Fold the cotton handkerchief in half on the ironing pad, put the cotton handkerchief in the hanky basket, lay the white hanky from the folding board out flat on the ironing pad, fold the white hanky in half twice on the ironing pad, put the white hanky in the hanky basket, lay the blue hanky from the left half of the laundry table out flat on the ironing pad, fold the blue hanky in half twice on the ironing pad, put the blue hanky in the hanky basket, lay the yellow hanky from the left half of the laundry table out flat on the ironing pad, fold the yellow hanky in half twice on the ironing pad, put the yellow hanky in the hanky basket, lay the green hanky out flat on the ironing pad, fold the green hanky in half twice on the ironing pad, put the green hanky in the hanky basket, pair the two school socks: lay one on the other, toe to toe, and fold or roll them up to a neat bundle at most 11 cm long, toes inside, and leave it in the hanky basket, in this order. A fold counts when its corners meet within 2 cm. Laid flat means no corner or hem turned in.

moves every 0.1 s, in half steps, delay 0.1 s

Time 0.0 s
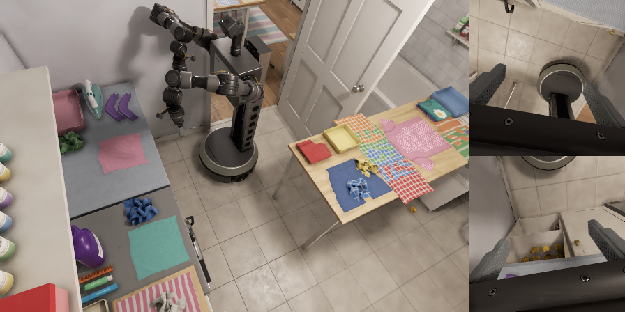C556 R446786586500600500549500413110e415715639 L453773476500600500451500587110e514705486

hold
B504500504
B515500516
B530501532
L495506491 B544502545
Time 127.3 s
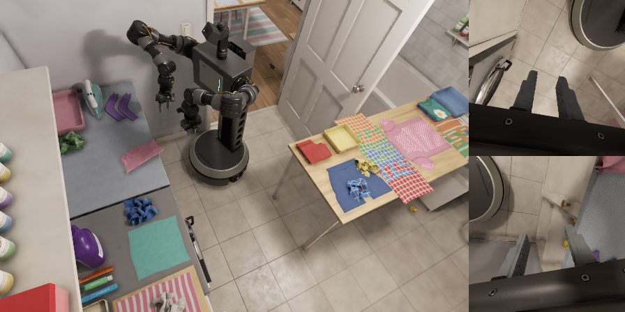C556 R422817546487598484437479425050e393715591 L470809495500600500577500564028e521718467

hold
R498508484494498504500
R499516467488496508500
R500524450482492512500
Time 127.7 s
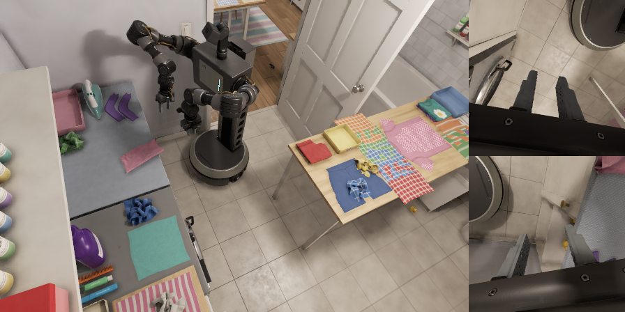C556 R422817545486597483438478425050e393716590 L469809495500600500577500564028e521718467

R497530436479490515500
R497534431476490516500
R496532429475490518500
R497532429473490517500
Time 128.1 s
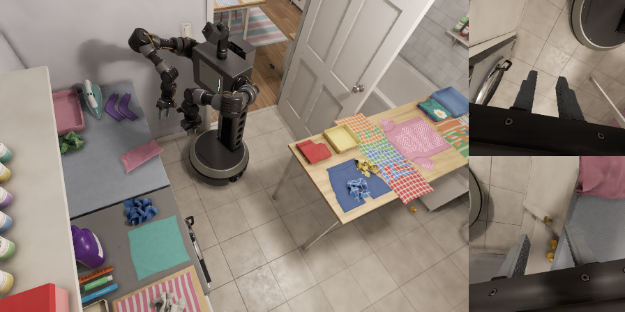C556 R421824531477591466446459426050e397724579 L470809495500600500577500564028e521718467

R497532429473490517500
R497532429473490517500e521546455
R497532431473490517494
R497532436473490517500
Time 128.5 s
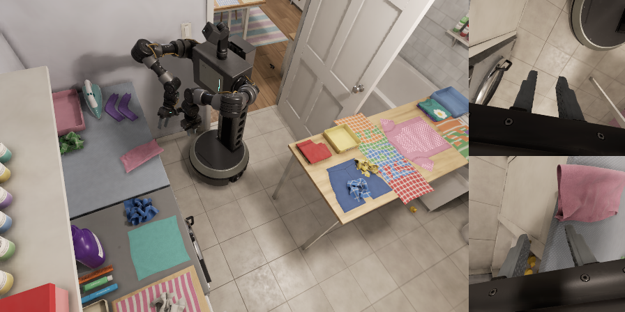C556 R420830518470582451456443431050e400731571 L470809495500600500577500564028e521718468

R496532442473492517500
R492532453473494517500
R490532463472498514500e501574477
R489534469472498514500e490584487
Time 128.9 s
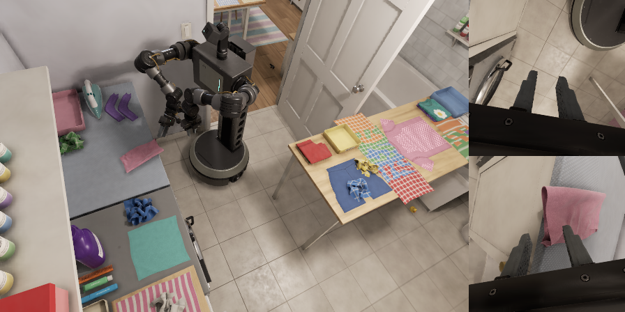C556 R419837506465568436467427440044e403743564 L470809495500600500577500564028e521718468

R489534476472500514500e486594496
R486532481472500514500e487586501
R490528483475500513500e497564497
R493520486483500510500e508534491
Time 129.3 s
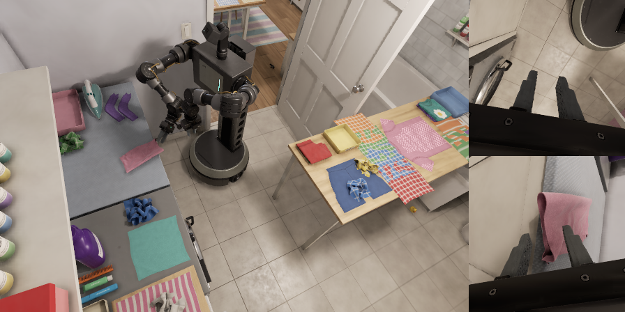C556 R417844501459551424476414455044e401761562 L469809495500600500577500564028e521718467

R497514492489500506500e515516491
R497508497e504506495
R498502499497500501500
hold
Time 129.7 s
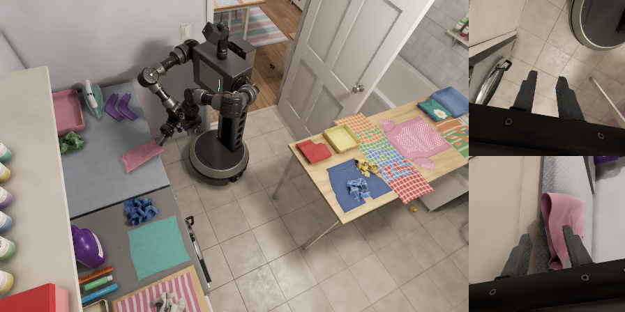C556 R416847499456541420480409464044e402766561 L470809495500600500577500564028e521718468

hold
hold
R496500490
R489500480e517474490
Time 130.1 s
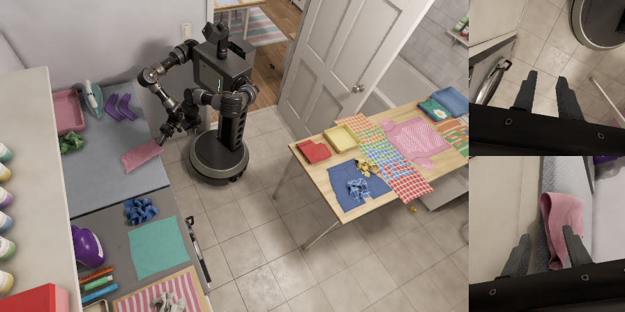C556 R416847499456541420480409464044e402766561 L470809495500600500577500564028e521718468

R487498475e515474491
R488496477e506482496
R492496483e500490500
R494496489e493496506
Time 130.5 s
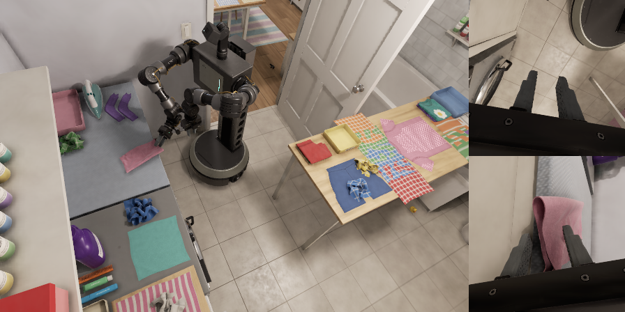C556 R413847494456541420480409464044e405761559 L470809495500600500577500564028e521718467

R496488494e488496508
R496480494e486494513
R493476495e486490513
R493474495
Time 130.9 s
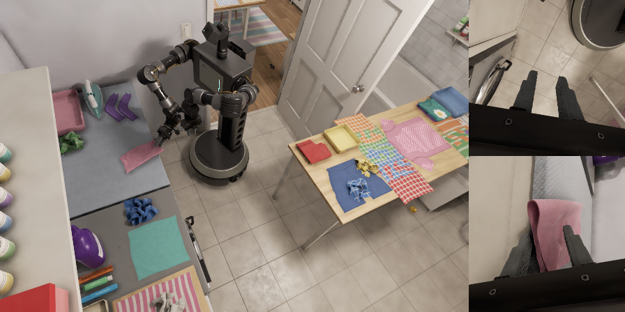C556 R413845493457542420480409463045e402761562 L470809495500600500577500564028e521718467

R492470494497500503500
R490470493
R488476488
R487486486
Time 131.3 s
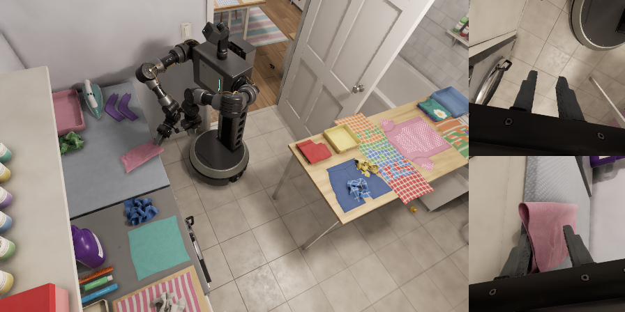C556 R413841492457542420480409463045e401758563 L470809495500600500577500564028e521718468

R488492482e501494503
R485494479e499498502
hold
R484494480
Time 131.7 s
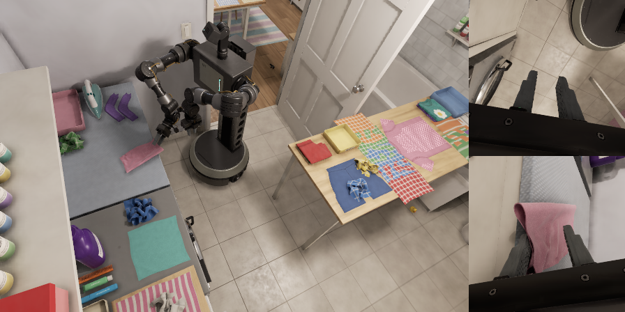C556 R412840492458544421479410462046e400758564 L470809496500600499577501564028e521718468

hold
hold
hold
R492496492
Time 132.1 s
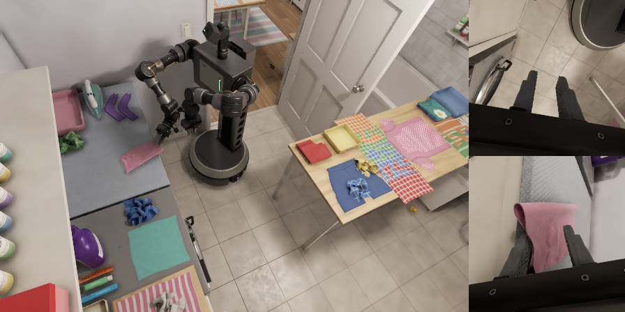C556 R412840492458544421478410461046e399758564 L470809496500600499577501564028e521718468

R498496504
R501494507
R500490504
R498488499
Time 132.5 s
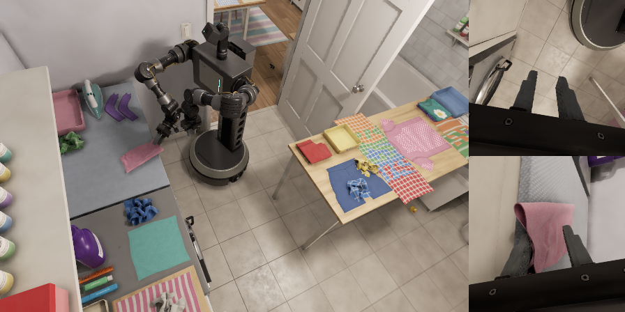C556 R412839492457542420480409463044e398759564 L469809495500600500577500564028e521718467

R497492492
R495498487
R494500484
hold
